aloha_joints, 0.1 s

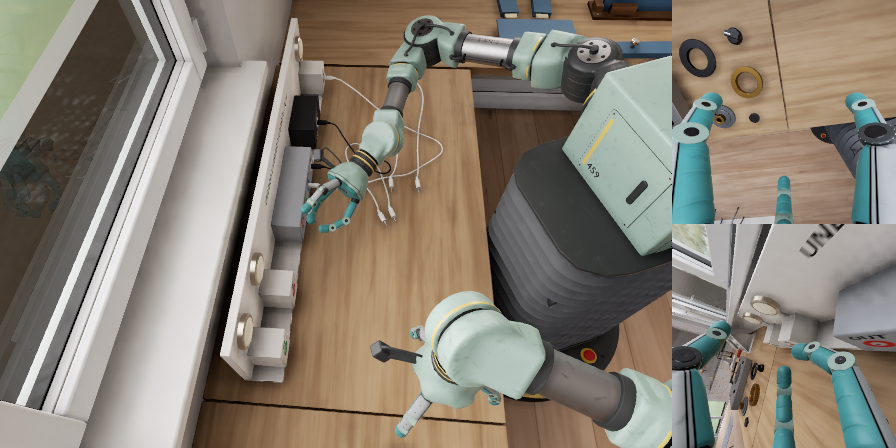R joints 72 54 -91 108 4 -26 -88, 642 -172 853, 82 51 -27, -25 -10 -96, 58, tips 0 -73 147, 17 9 146, -17 10 146. L joints 115 35 -102 76 -112 120 -90, 561 242 991, 0 0 -100, 0 -100 0, 142, tips 0 82 147, 71 -41 147, -71 -41 147. Torso joints 228. Base. Camera 716 337 1690, -11 -50 -86, -96 29 -4
[2.015, 0.604, -1.784, 1.330, -1.948, 2.099, -1.578, 1.00, 0.000, 0.082, 0.147, 0.071, -0.041, 0.147, -0.071, -0.041, 0.147, 1.260, 0.951, -1.587, 1.881, 0.075, -0.458, -1.532, 0.41, 0.000, -0.073, 0.147, 0.017, 0.009, 0.146, -0.017, 0.010, 0.146, 0.228, 0.000, 0.000, 0.000]

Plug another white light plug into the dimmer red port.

[2.012, 0.605, -1.783, 1.332, -1.949, 2.097, -1.575, 1.00, 0.000, 0.082, 0.147, 0.071, -0.041, 0.147, -0.071, -0.041, 0.147, 1.322, 0.961, -1.688, 1.804, -0.135, -0.103, -1.641, 0.41, 0.000, -0.073, 0.147, 0.017, 0.009, 0.146, -0.017, 0.010, 0.146, 0.229, 0.000, 0.000, 0.000]
